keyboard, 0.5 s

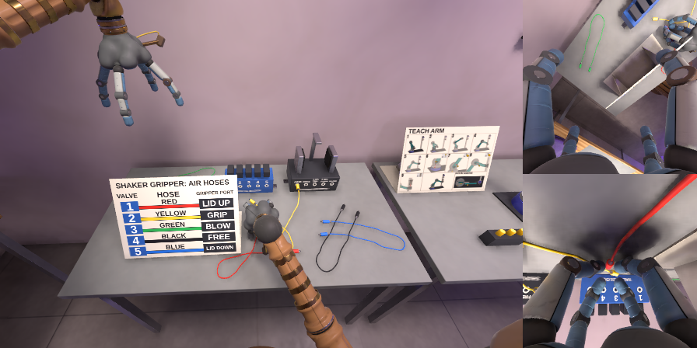R -13 750 540, -12 70 70, -78 -50 38, 29, tips 0 -24 179, 24 0 179, 0 24 179, -24 0 179. L -361 305 634, 0 100 0, 100 0 4, 195, tips 0 110 179, 110 0 179, 0 -110 179, -110 0 179. Base. Camera 782, 0 70 72, 100 0 0

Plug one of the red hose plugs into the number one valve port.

R> a1 f5
